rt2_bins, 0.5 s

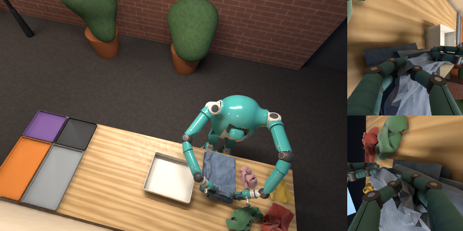R 604 -85 931, 18 71 -68, 17 -71 -69, 0, tips 0 -8 146, 12 0 146, -12 7 148. L 603 49 932, 17 -71 -69, -17 -71 69, 0, tips 0 7 146, 12 -4 146, -12 -8 147. Base. Camera 880 -436 2483, -48 -6 -87, -22 97 5

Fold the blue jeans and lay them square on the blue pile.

0 138 128 119 128 134 128 255 128 128 128 128 128 128 128 128 128 135 128 121 128 133 128 255 128 128 128 128 128 128 128 128 128 128 128 128
